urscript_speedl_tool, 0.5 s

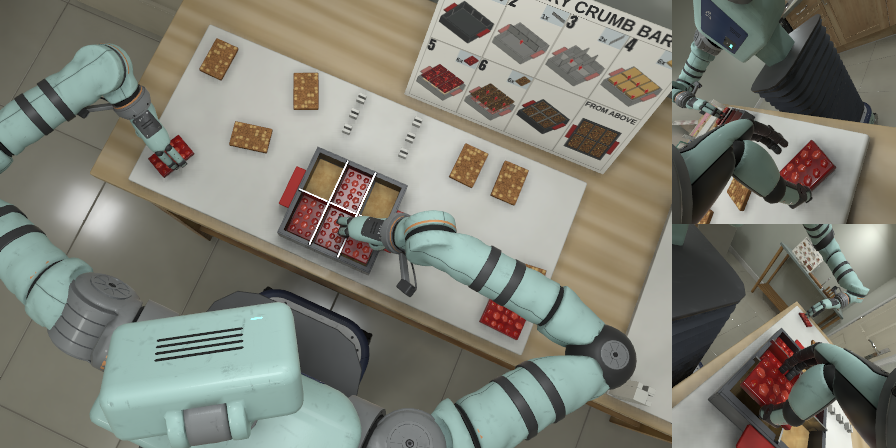R 46 1029 161, 0 100 0, -91 0 41, 45, tips 13 10 104, 18 68 105, 4 68 105. L -322 1059 334, 0 100 0, -65 1 76, 57, tips 13 -5 104, 18 -74 105, 3 -74 105. Base. Camera 1112, 0 98 18, 100 0 0

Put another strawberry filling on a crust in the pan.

speedl(in_tool([0.001, -0.002, 0.018, -0.01, 0.03, -0.02]), a=5) # right
rq_move(160) # right
set_thumb([0.000, 0.000, 0.000]) # right
set_index([0.000, 0.000, 0.000]) # right
set_middle([0.000, 0.000, 0.000]) # right
speedl(in_tool([-0.004, -0.002, 0.038, 0.00, 0.00, 0.00]), a=5) # left
rq_move(75) # left
set_thumb([0.000, 0.000, 0.000]) # left
set_index([0.000, 0.000, 0.000]) # left
set_middle([0.000, 0.000, 0.000]) # left
set_base([0.000, 0.000, 0.000])
